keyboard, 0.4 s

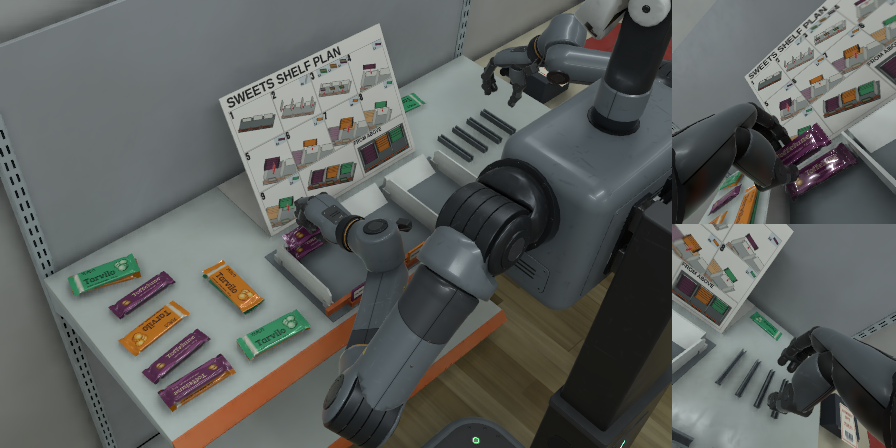R 396 1040 1382, 0 100 0, -66 0 75, 42, tips 17 17 124, 26 76 125, 6 76 125, -13 40 67. L -5 1103 1034, -33 87 36, 59 49 -64, 29, tips 17 -23 123, 25 -68 124, 6 -68 124, -13 -42 57. Base. Camera 1194, 2 73 69, 100 -3 0

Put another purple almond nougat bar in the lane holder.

L> d6 f2 w2 i1 e1 j1 x15
